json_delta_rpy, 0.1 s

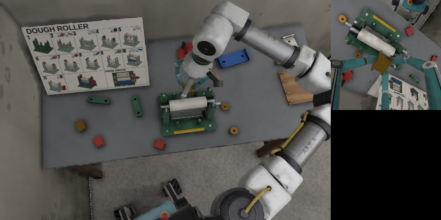R 419 -301 255, 4 16 -99, 29 94 17, 32, tips 0 -28 201, 17 9 200, -18 9 199. Base. Camera 108 -70 1179, 28 -14 -95, -46 -89 0

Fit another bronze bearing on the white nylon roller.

{"arm": {"position": {"x": -9.9, "y": -21.1, "z": -0.7}, "rotation": {"roll": -0.2, "pitch": 0.2, "yaw": -0.3}, "grip": 0.10}}
